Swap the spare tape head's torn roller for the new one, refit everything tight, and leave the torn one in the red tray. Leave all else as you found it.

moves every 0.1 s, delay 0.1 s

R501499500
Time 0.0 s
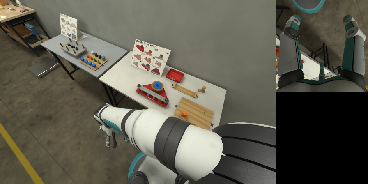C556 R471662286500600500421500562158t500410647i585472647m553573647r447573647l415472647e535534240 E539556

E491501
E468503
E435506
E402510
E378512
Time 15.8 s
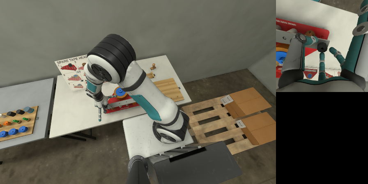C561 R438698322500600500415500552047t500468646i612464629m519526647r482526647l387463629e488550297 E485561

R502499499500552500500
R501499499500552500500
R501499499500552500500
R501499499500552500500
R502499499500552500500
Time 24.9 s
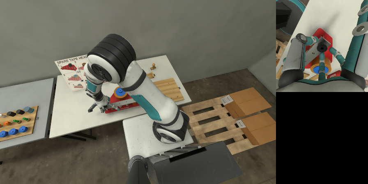C561 R438698322500600500507500600047t500469647i613463629m518526646r482526646l387464629e488550297 E485561

R501499499500552500500
R501499500500551500500
R501499500500551500500
R501499499500552500500
R501499499501552500500
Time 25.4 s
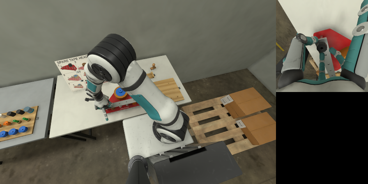C561 R438698322500600499586500550047t500469647i613463629m518526646r482526646l387464629e488550297 E485561

R501498499501551500500
R501498499500542500500
R502499499500529500500
R502499500500516500500
R501499499
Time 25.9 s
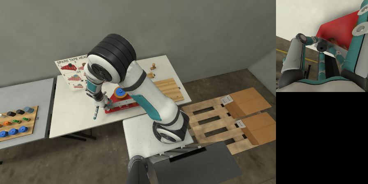C561 R438698322500600500598500478047t500469647i613463629m518526646r482526646l387464629e489550297 E485561

hold
hold
Rt500501500
R501499500500499500500t500505500m498497501r502497501
R501499500500498500500t500506500
Rt500506500m498496500r503496500
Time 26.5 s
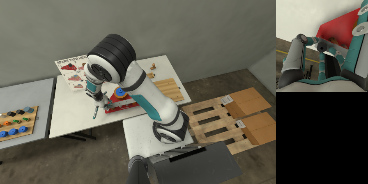C561 R438698322500600500597500477044t500472647i613463629m518525647r482525647l387464629e488550297 E485561

R502499499500498500500t500506500m497495500r503495500
Rt500506500m497495500r503495500
R501499499500498501500t500506500m497496500r503495500
R501499499500496501500t500500499m496495499r504495499
R502499499500493500500t500499499m496495499r504495499
